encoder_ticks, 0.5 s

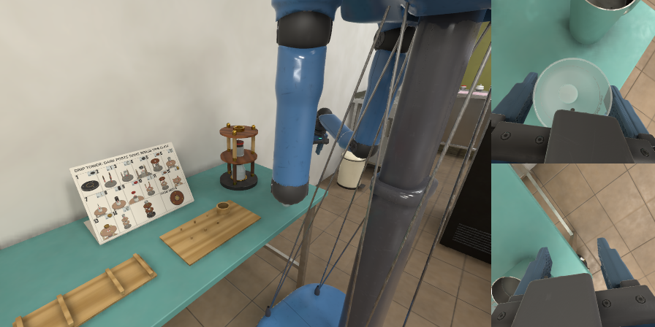R joints 26 -1 105 2 -89 -8, 447 -386 166, 25 -8 -97, -30 -95 0, 65. L joints -47 -9 92 7 -49 -13, 351 -102 79, 32 -47 -82, -83 -56 0, 94. Torso joints 759. Base. Camera -312 683 662, 71 -57 -41, -62 -78 1
2343,2035,3248,2071,1032,1953,65,1518,1947,3091,2129,1494,1904,94,759,0,0,2048

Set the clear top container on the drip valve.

2343,2035,3248,2071,1032,1953,65,1519,1948,3091,2130,1494,1902,50,759,0,0,2048
